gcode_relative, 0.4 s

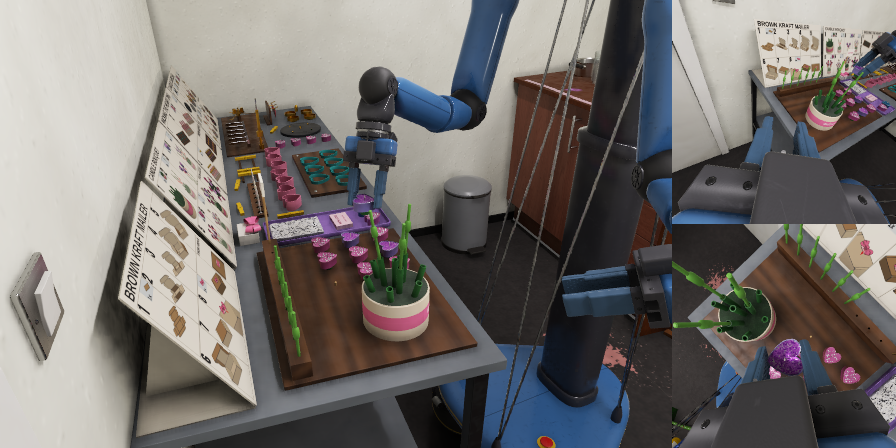R 540 4 218, 30 31 -90, 76 -65 3, 42. L 451 450 257, 70 -63 -34, -67 -74 0, 30. Base. Camera 899 829 660, -30 -83 -48, -93 37 -6

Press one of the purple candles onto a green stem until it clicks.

T1 G91 G1 X-24.7 Y21.4 Z53.5 A2.4 B-2.0 C-13.2 S31.8
